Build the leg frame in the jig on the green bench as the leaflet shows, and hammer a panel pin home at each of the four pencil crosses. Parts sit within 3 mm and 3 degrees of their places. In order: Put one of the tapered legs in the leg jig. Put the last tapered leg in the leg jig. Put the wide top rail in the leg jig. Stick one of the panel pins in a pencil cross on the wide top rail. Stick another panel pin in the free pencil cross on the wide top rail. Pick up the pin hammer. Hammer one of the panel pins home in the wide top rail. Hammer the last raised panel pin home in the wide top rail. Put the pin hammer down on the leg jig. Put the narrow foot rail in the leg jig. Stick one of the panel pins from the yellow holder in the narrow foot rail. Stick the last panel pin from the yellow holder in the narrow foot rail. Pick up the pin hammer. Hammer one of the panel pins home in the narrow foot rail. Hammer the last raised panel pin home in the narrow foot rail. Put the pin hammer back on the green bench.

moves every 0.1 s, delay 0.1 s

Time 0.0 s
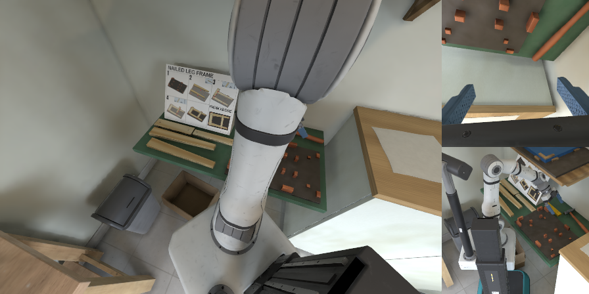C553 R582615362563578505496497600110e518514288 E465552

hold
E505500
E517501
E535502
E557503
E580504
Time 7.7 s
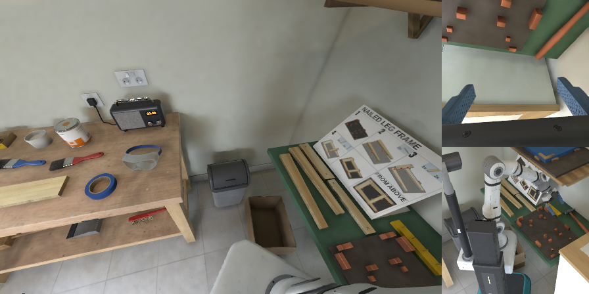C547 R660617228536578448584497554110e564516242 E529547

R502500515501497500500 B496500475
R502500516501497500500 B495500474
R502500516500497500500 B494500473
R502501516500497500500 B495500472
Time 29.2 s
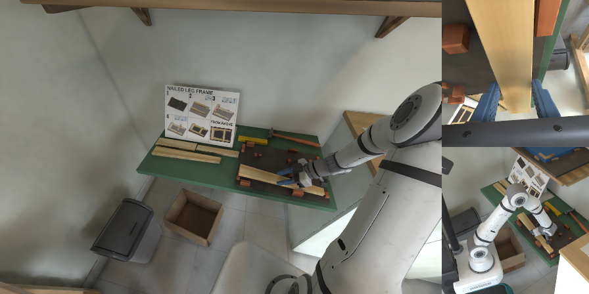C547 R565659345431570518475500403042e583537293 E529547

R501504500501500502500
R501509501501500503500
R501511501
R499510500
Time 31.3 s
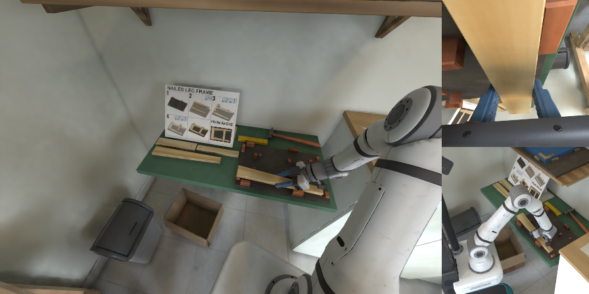C547 R565662345429568519475500403042e584539295 E529547

R503491501
hold
hold
hold
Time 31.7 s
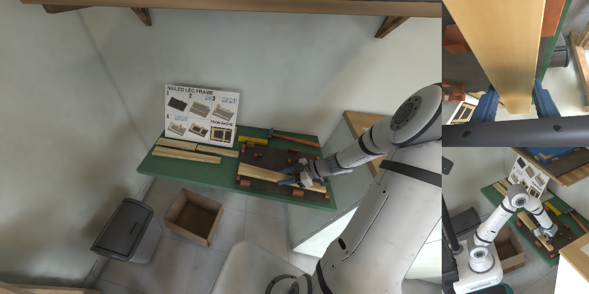C547 R566658346429568519475500403042e584537293 E529547

R500506500500500499500
R500511500
R499512499500500499500
R498510499
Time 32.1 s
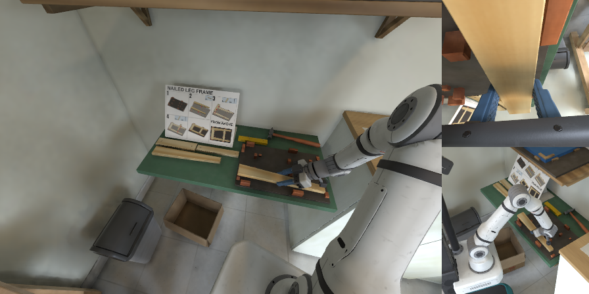C547 R566662346430569518475500403042e584539294 E529547

R497507498
R496506497
R498506498
R499506499
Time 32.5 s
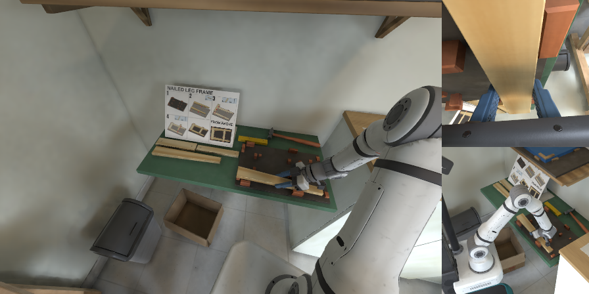C547 R564665345430569519475501403042e585540297 E529547

R500506500
R500506501
R500507501
R500508501
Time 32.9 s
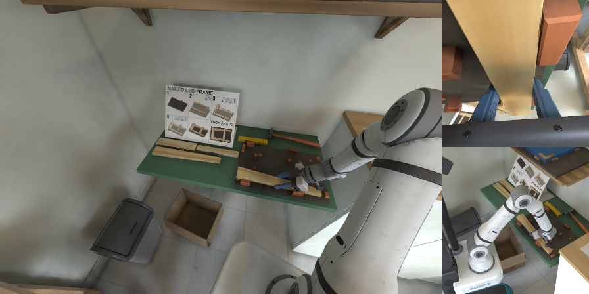C547 R564666345429568519475501403042e586542298 E529547

hold
hold
hold
R501502501
R501496501
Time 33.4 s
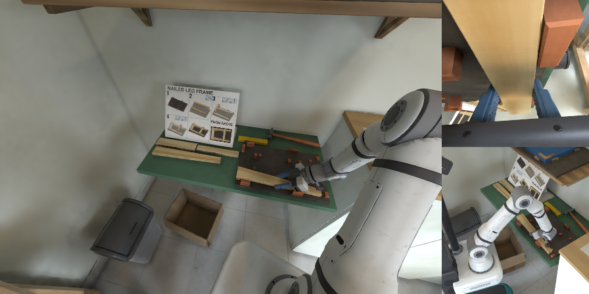C547 R564666346429568519475501403042e586542298 E529547

R501489501
R501484501
R503483501
R503486501
